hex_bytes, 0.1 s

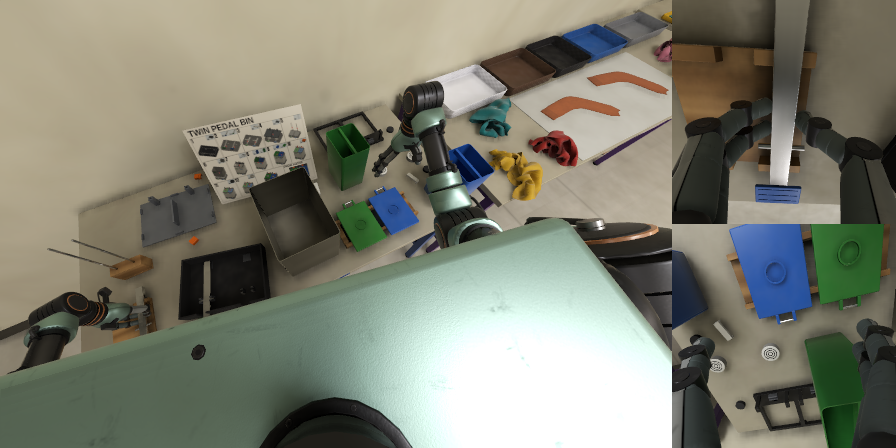R 202 589 480, 0 100 0, -96 0 -27, 126, tips 0 -75 146, 12 74 147, -12 74 147. L -644 800 31, 0 100 0, 89 0 45, 19, tips 0 18 146, 12 -18 147, -12 -18 147. Base. Camera 831, 0 91 42, 100 0 0

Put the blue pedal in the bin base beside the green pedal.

800800800800800800000800800800800800800800800800800800800800800800FBE8007997CF8008597DC8008597DC800800800
